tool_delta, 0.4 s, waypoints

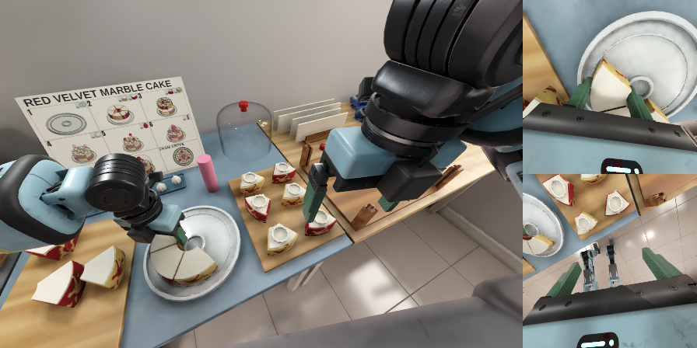R 127 214 139, 0 100 0, 99 0 15, 110. L -226 417 182, 0 100 0, 99 0 -12, 59. Base. Camera 458, 0 72 69, 100 0 0

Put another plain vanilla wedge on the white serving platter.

R500500500 L500500500500500500516 B500500500
